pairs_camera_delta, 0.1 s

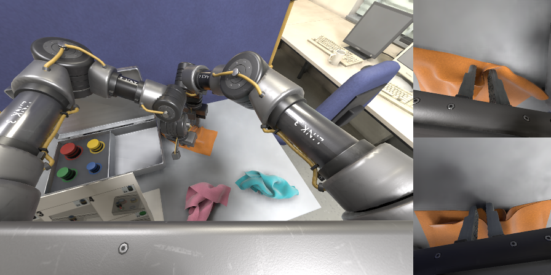R -54 -65 750, -1 58 81, 97 22 -14, 15. L -92 27 684, 3 34 94, -95 -28 13, 21. Base. Head 0 56. Camera 600, 0 -56 -83

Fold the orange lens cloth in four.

R: position x=+1 y=+2 z=+3 rotation rx=-0.2 ry=+0.2 rz=-0.2 grip=-1 | L: position x=+0 y=+0 z=+1 rotation rx=+0.0 ry=-0.1 rz=+0.1 grip=-2 | base forward=+0 left=+0 turn_left=+0.0
